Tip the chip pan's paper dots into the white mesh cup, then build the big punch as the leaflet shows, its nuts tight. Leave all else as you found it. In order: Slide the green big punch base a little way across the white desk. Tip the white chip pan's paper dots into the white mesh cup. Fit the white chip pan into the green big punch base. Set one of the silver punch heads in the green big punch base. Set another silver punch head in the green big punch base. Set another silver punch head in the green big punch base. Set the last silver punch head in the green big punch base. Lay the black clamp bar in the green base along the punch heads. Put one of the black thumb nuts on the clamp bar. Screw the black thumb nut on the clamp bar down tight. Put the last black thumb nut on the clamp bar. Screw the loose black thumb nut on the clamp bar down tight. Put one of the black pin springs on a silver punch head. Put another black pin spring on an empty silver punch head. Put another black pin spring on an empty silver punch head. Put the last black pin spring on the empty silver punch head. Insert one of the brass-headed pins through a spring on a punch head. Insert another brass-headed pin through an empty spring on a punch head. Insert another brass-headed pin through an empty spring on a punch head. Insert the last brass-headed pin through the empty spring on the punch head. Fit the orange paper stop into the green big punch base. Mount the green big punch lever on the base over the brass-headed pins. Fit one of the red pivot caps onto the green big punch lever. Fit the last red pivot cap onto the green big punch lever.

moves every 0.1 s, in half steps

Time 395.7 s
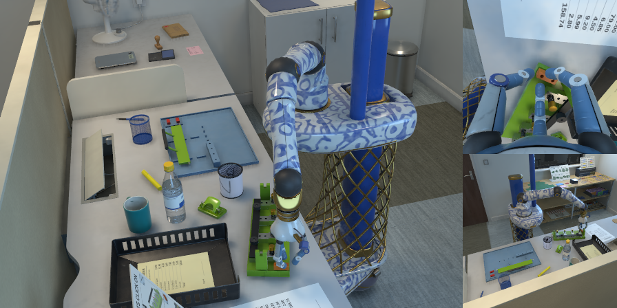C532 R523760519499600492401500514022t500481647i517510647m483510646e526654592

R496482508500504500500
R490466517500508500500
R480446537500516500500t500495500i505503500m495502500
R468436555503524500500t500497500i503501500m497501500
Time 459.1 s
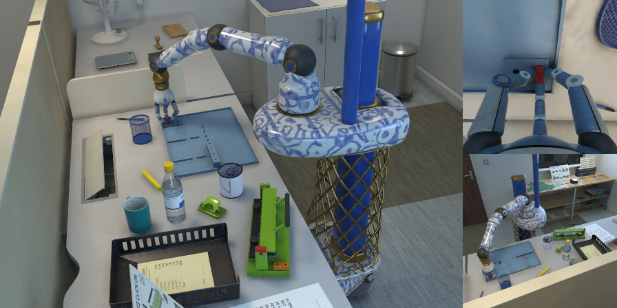C532 R414768747500600500404500529016t500483647i513508647m486509648e479669714

Rt500503498i496498497m505497497
Rt500508496i491495494m510494494
Rt500512495i489493493m514492493
Rt500509496i491495495m510494495
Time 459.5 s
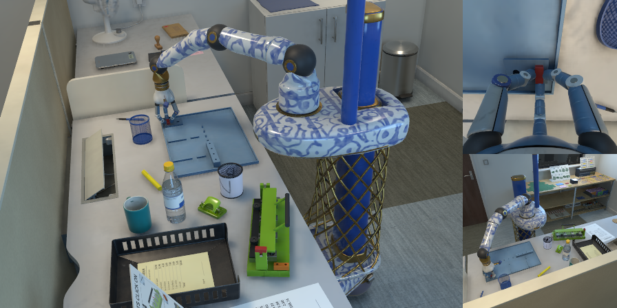C532 R414768747500600500404500529013t500484646i512507646m487508646e479669714

hold
Ri491494495m510494495
hold
Rt500509496m510493495
Ri490494495
R500496500m511493494
R500490500t500510496i489493494
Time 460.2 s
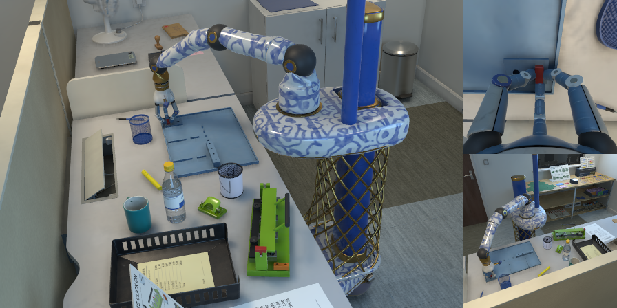C532 R414768747500600500404500529013t500484646i512507646m487508646e479669714

R502476499
R502460499
R501452502t500510495m512492493
R501456502
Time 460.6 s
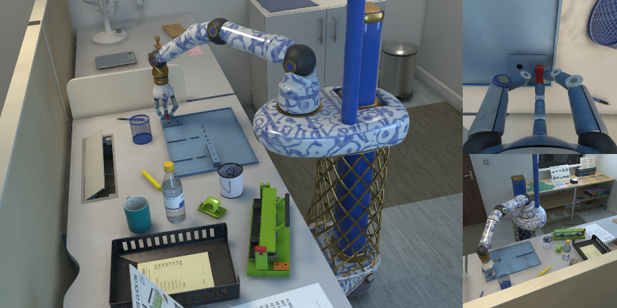C532 R414760747500600500404500529013t500485647i512507646m487508646e480662714

R500472500t500511495i488492493
R500486500
Rm513492493
hold
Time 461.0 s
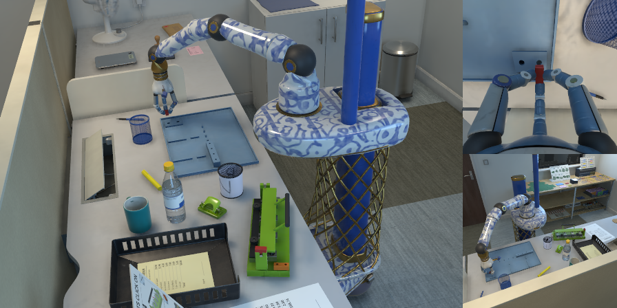C532 R414757747500600500404500529013t500485646i512507646m487508646e480660714

hold
B498498500
B494491500
B488483500
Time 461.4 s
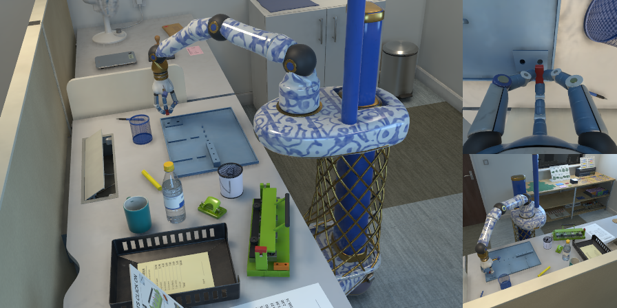C532 R414757747500600500404500529013t500485646i512507646m487508646e481660716

B484479500
B484480500
B487484500
hold
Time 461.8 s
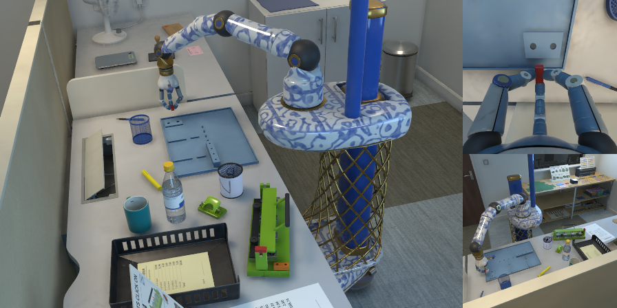C532 R419757758500600500404500529013t500485646i512507646m487508646e485660725

hold
hold
hold
hold
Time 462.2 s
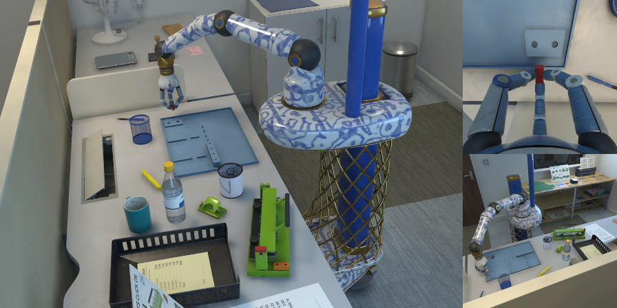C532 R420757758500600500404500529013t500485646i512507646m487508646e486660726

R502484496
R506470488500498500500t500511494i488491492m512491493
R520464466500492500500
R534466441500486500500
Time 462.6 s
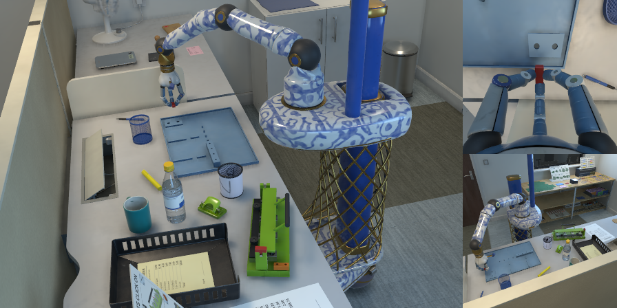C532 R421752755500600500404500527013t500485646i512507646m487507646e488652725

R548476416500480500500
R559488398499478498500
R562496391499476498500
R562496391499476498500
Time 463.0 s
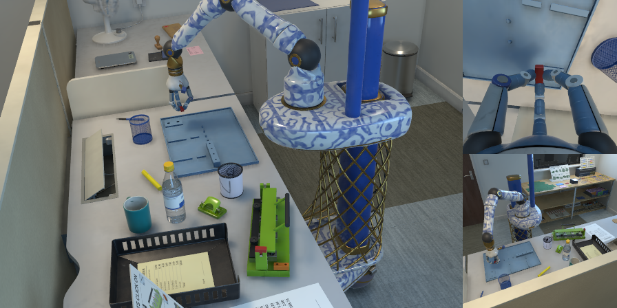C532 R432749735500600501401499512012t500485646i511507646m487507646e493633719

R565496388499474498500e520440463
R563498390497474500500
R563498390497476500500
R562496388499476498500
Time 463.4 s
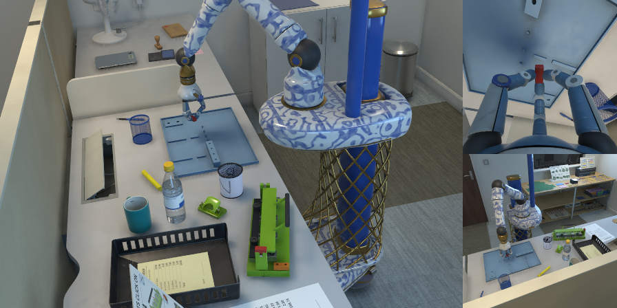C532 R446748711499600501400499493012t500485646i511507646m487507646e496621710

R562496388499474498500t500512494i489491493m512493494
R562496391499474498500
R561496394499476498500
R562496391499476498500
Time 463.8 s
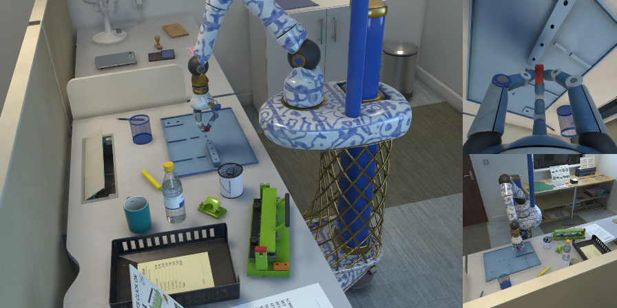C532 R459748688499600501403499475012t500485646i512506646m488507646e497613695

R560496392499476498500
R558494393499476498500
R557494392500476500500
R557494392500476500500
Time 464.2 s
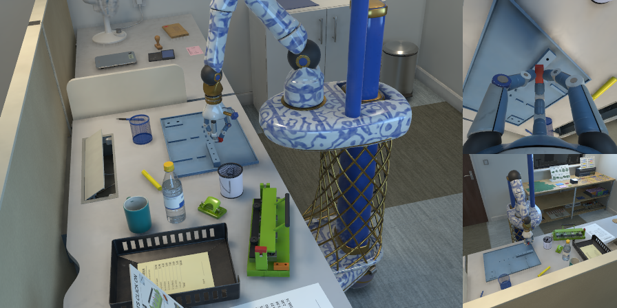C532 R472746664498600501409499458012t500485646i512506646m488507646e499608678

R553494390499476498500
R549496387499476498500e512496432
R545496388500476500500e513498433
R545494388498476501500i490490493e516500437
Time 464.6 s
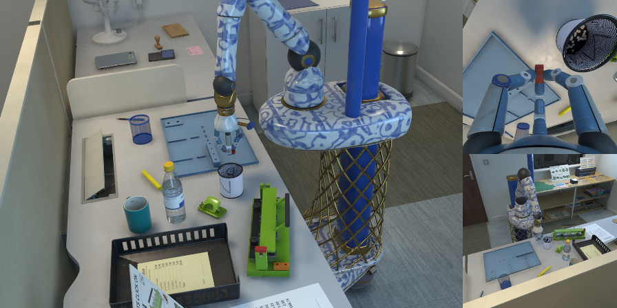C532 R483745640498600501418499442012t500485646i512506646m488507646e502606661

R546494387497476500500e518502437
R549494390499476498500e518506440
R555494393500476500500e522506442
R564494401498476501500t500509496i493493496m507496497e526506444
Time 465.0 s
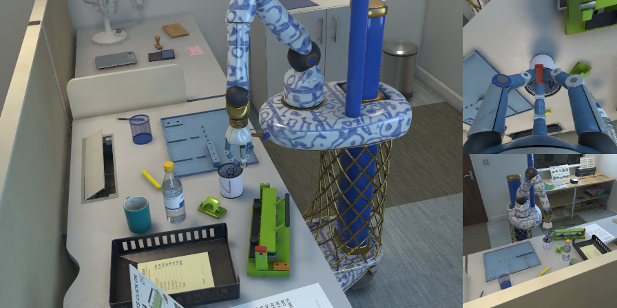C532 R494744617498600501430499429012t500485646i512506646m488507646e507607647

R571494411497476500500
R572496423499478498500
R554496446499484498500i492492495m507495496
R534498465498490501500
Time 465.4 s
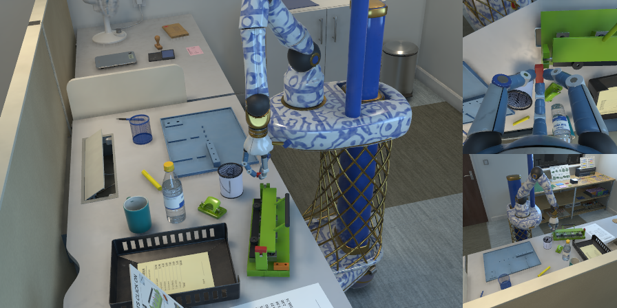C532 R508743600498600500441499419013t500485646i513506646m488507647e512608637

R515498484
hold
R500500500499500498500
hold
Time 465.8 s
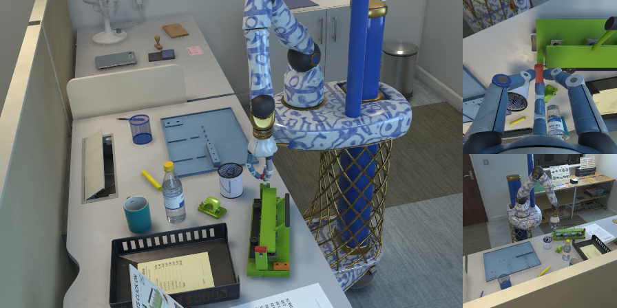C532 R510743598498600499443498418013t500484646i513506646m488507646e514608636

hold
hold
R499504498498504501500
R498508497496506501500
R499506498
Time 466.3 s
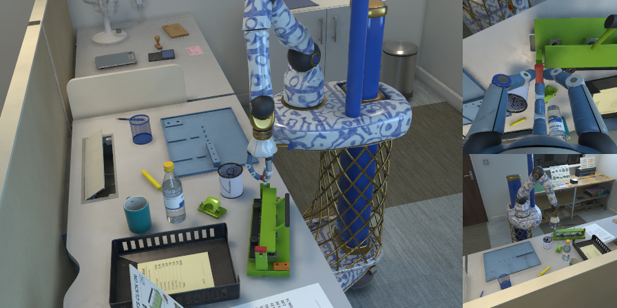C532 R510744598497600498441497419013t500484646i513506646m488507646e514608635

hold
hold
hold
hold
R500504500501502504500
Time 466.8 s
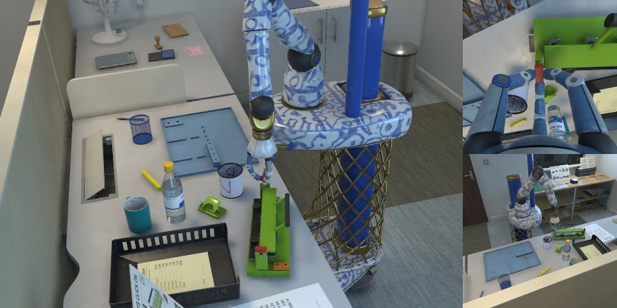C532 R509744598497600497441496420013t500484646i513506646m488507646e514608635

R498510501
R501510502501502504500
R500510503
R500510500
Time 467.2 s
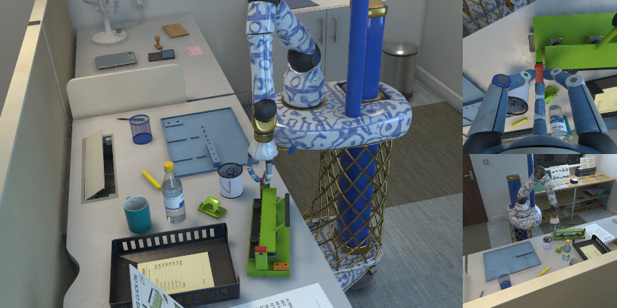C532 R510747598495600498440495420013t500484646i513506646m488507646e516609632

R500510500
R500506500
Ri491493495m506495497
hold
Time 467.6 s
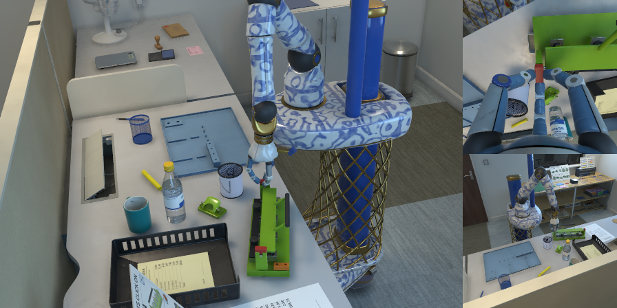C532 R509748598495600498440495420013t500484646i513506646m488507646e516610630

hold
R500500500t501515493i485488490m514491492
Rt500514493i485489490m514491491
Rt500505498i495496497m505497497
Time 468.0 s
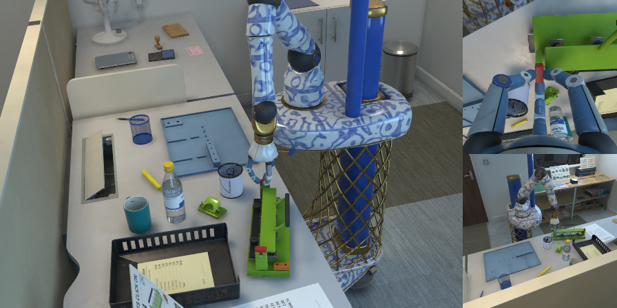C532 R509748598495600498440495420012t500485646i512506646m488506646e516610630

R498500501t500499500i501500500m499501500
Rt500498500i502501500m498501500
Rt500498500i502501500m498501500
Rt500498500i502501500m497501500
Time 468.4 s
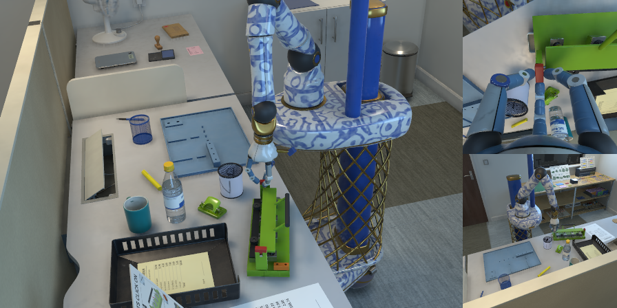C532 R509748598495600498440495420017t500482647i515508647m486508646e516610630

Rt500494500i505503500m494503500
Rt500492500i507505500m492505500
Rt500494500
hold
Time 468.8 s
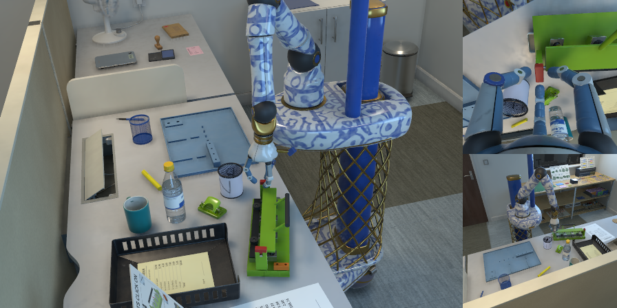C532 R509748598495600498440495420033t500475647i521512647m479512646e516610630

hold
R500492500
R500486500
R503480500502500499500
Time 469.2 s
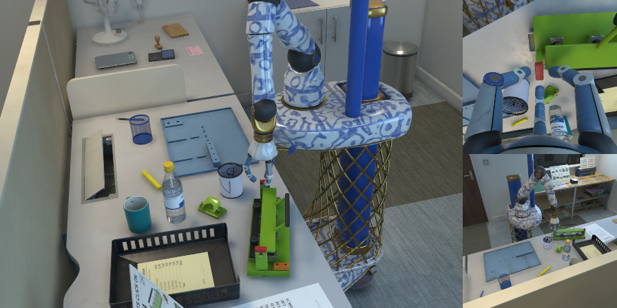C532 R509746598495600498440495420035t500474647i522513647m478513647e516609632

R506478498502500496500
R509484499502500493500
R509492499503500490500
R506496498
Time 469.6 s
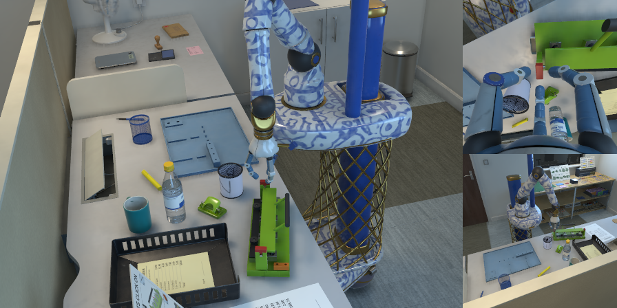C532 R511743598499600500440500420035t500474647i522513647m478513647e514608635

hold
hold
hold
hold
Rt500505500i496497500m504498500
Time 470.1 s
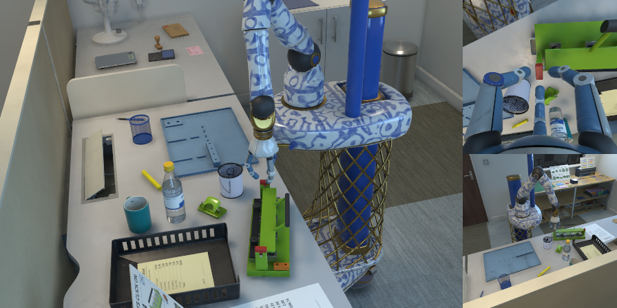C532 R511743597500600500440500420034t500475647i522513647m478513647e513608636

hold
Rt500505500i496497500m504497500
Rt500505500i495498500m504497500
Rt500505500i495498500m504497500
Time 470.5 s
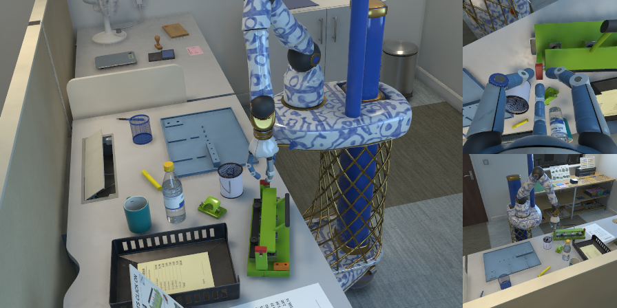C532 R511743597500600500440500420022t500481647i517509647m483510647e513608636

Rt500505500i495498500m504498500
Rt500505500i495497500m505498500
Rt500505500i495497500m505498500
Rt500505500i495497500m505497500
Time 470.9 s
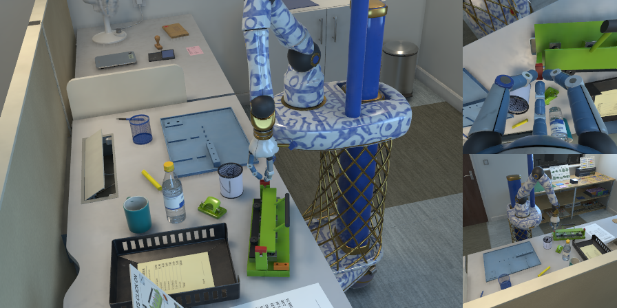C532 R511743597500600500440500420009t500488647i511506647m488507647e513608636

Rt500505500i495497500m505497500
Rt500505500i495497500m505497500
Rt500505500i495497500m505497500
R501502502t500504500m505497500
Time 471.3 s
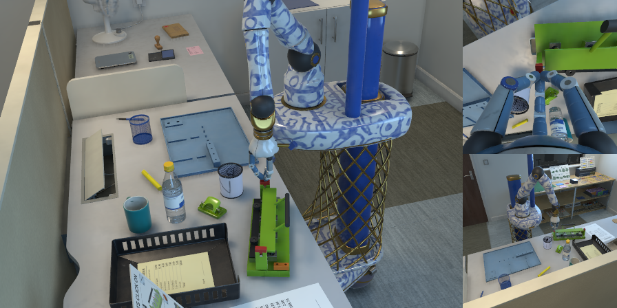C532 R511743597500600500440500420000t500492647i507504648m492505648e513608636

R501506502t500509495i488493492m512493493
R500510500t500521487i474484479m526485480
R499512498t500530479i465479466m535480467
R500510500t500533475i461478459m538478460
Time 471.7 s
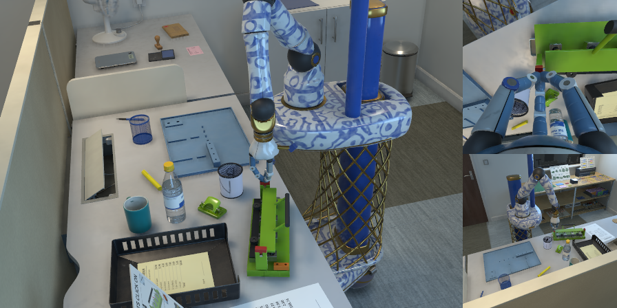C532 R511745597500600500440500420000t500495646i505503647m495503647e513610634

Rt500532475m537478460
hold
hold
R498508501
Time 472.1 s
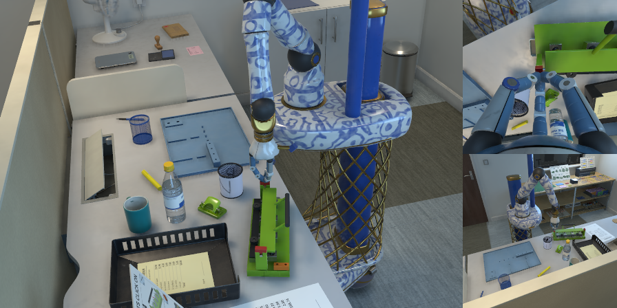C532 R512745597500600500440500420000t500495646i505504647m495503647e513610634

R498512501
R498512501
R500514503i462478460
hold
hold
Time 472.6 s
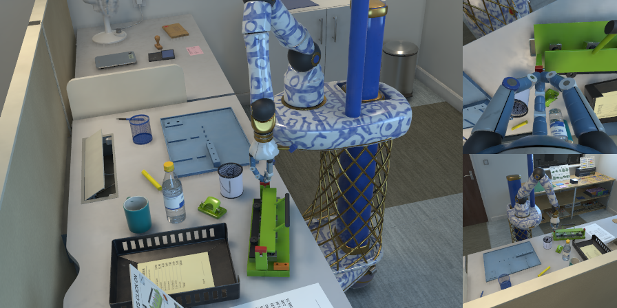C532 R511745597500600499440499420000t500495646i505503647m495503646e513610634

hold
R500506503
R500498503
R500496503
hold
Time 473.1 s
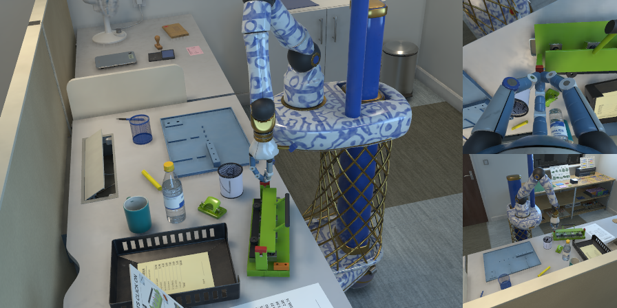C532 R511745598500600500440500420000t500495646i505504647m495503647e513610634

R500494500
R499488498i463478460m536479461
R500470500t500523483i470482472m529483473
R500452500t500509494i487491490m513492490
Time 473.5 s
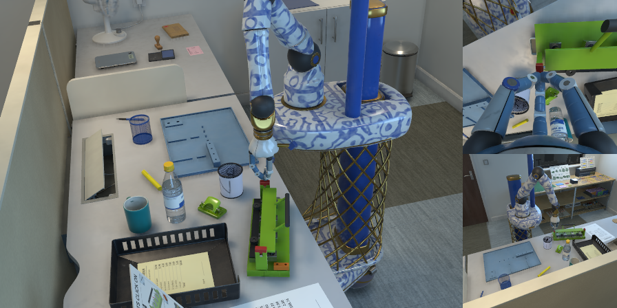C532 R511742597500600500440500420000t500495646i505504647m495503647e513608637

R500434500t500493500i505502499m495502499
R500420500t500497501i502501500m498501500
R500414500t500493500i506504500m494503500
R500412500t500497500i503502500m497502500
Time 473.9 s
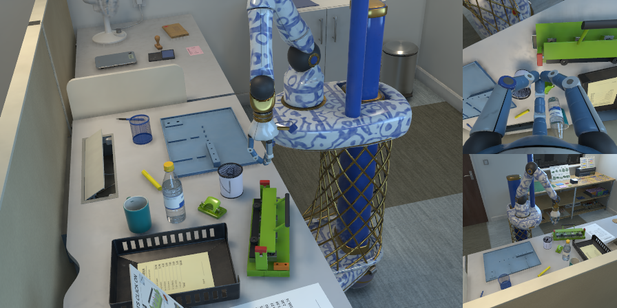C532 R511728598499600500440499420002t500491647i508505646m492505646e520600648

R502416499t500492500i507504500m493504500
R500422500t500498500i503501500m498502500
R500440500t500493500i506503500m494504500
R500462500t500490500i509505500m491505500
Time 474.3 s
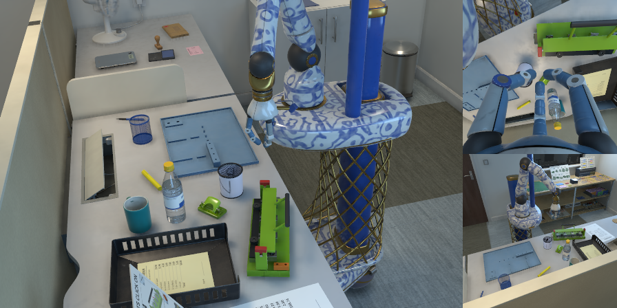C532 R512710598499600499440499420015t500484646i514508646m486508646e530594657

R500482500t500485500i514508500m486508500
Rt500483500i516509500m484509500
Rt500483500i516510500m484509500
Rt500482500i516510500m484509500
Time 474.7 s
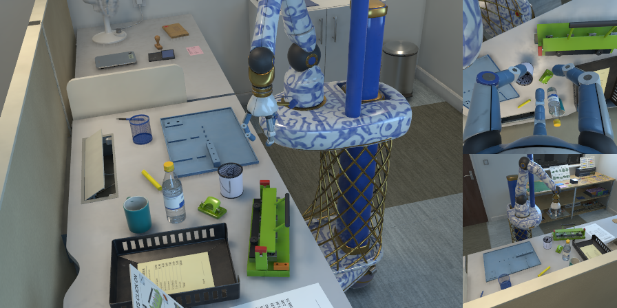C532 R512707598500600500440500420054t500464647i530517646m470518646e531593658

Rt500482500i516510500m484509500
Rt500482500i517509500m483510500
Rt500483500i517509500m483510500
Rt500483500i516509500m484509500
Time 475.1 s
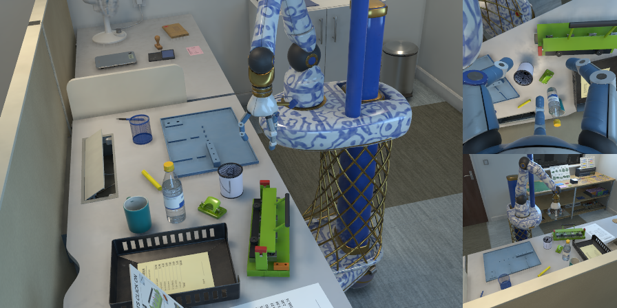C532 R512707598500600500440500420100t500441647i550529647m450529647e531593658

Rt500485500i516509500m484509500
Rt500485500i516509500m484509500
Rt500488500
Rt500492500
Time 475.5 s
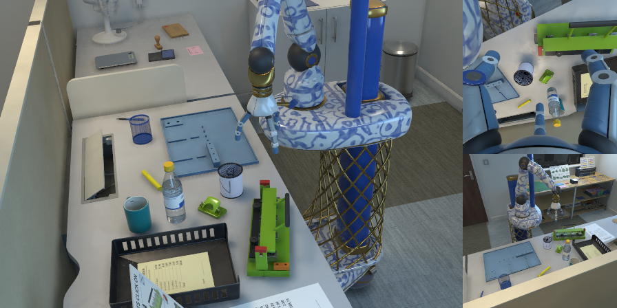C532 R512707598500600500440500420142t500421647i570540647m430540647e531593658

hold
hold
hold
hold
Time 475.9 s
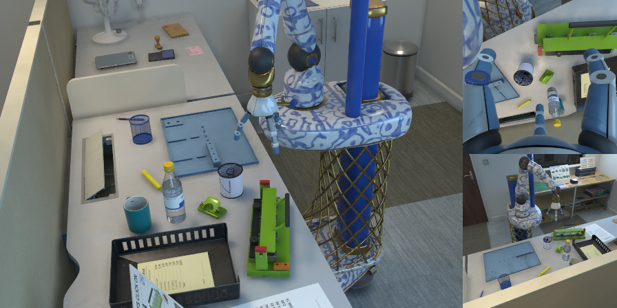C532 R512707598500600500440500420142t500418647i571541647m429541647e531593658

hold
hold
hold
hold
